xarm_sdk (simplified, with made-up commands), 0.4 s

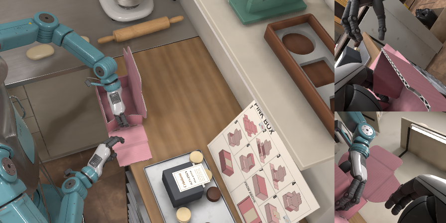R 420 -113 981, 74 36 -57, 46 35 82, 49, tips 15 15 124, 21 79 125, 4 79 125. L 487 39 928, 20 -2 -98, 5 100 -1, 50, tips 15 -14 124, 21 -79 125, 4 -80 125. Base. Camera 242 -851 2353, 25 50 -83, 93 -37 6
right.set_servo_cartesian([419.8, -112.6, 981.3, 124.8, 5.6, 119.7])
right.set_gripper_position(435)
right.move_thumb(15.2, 14.7, 124.4)
right.move_index(21.4, 78.9, 125.4)
right.move_middle(4.3, 78.7, 125.3)
left.set_servo_cartesian([486.8, 39.4, 928.5, -179.2, 11.8, 177.1])
left.set_gripper_position(445)
left.move_thumb(15.3, -14.4, 124.1)
left.move_index(21.4, -79.5, 125.2)
left.move_middle(4.4, -79.9, 125.3)
base.move(0.0, 0.0, 0.0)

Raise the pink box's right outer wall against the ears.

right.set_servo_cartesian([399.2, -117.5, 962.1, 125.3, 22.7, 120.7])
right.move_thumb(15.1, 14.2, 124.4)
right.move_middle(4.3, 78.5, 125.2)
left.set_servo_cartesian([486.9, 39.8, 921.7, -180.2, 11.7, 177.0])
left.set_gripper_position(463)
left.move_thumb(15.2, -14.2, 124.1)
left.move_index(21.2, -84.1, 126.2)
left.move_middle(4.4, -78.9, 125.3)
base.move(-0.1, 0.0, 0.0)
